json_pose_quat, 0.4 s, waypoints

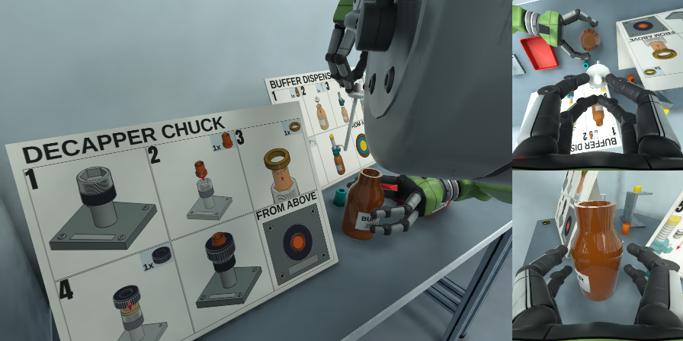R 374 -187 64, 45 87 -20, 89 -46 0, 86, tips 18 -51 147, 18 51 147, -18 51 147, -18 -51 147. L 444 -173 297, 0 0 -100, 23 97 0, 21, tips 19 18 147, 18 -19 147, -18 -5 145, -18 5 145. Base. Camera 95 292 402, 71 -52 -46, -58 -82 3
{"right": {"position": [0.374, -0.187, 0.064], "rotation": [0.330, -0.662, -0.403, -0.538], "gripper": 0.086, "thumb": [0.018, -0.051, 0.147], "index": [0.018, 0.051, 0.147], "middle": [-0.018, 0.051, 0.147], "ring": [-0.018, -0.051, 0.147]}, "left": {"position": [0.444, -0.173, 0.297], "rotation": [0.003, 0.118, 0.993, -0.001], "gripper": 0.021, "thumb": [0.019, 0.018, 0.147], "index": [0.018, -0.019, 0.147], "middle": [-0.018, -0.005, 0.145], "ring": [-0.018, 0.005, 0.145]}, "base": [0.000, 0.000, 0.000]}

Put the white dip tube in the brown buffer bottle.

{"right": {"gripper": 0.085, "index": [0.018, 0.050, 0.147], "middle": [-0.018, 0.050, 0.147], "ring": [-0.018, -0.050, 0.147]}, "left": {"position": [0.392, -0.186, 0.285], "rotation": [0.001, 0.023, 1.000, 0.000], "gripper": 0.007, "thumb": [0.018, 0.003, 0.141], "index": [0.018, 0.001, 0.139], "middle": [-0.018, 0.010, 0.137], "ring": [-0.018, -0.010, 0.137]}}
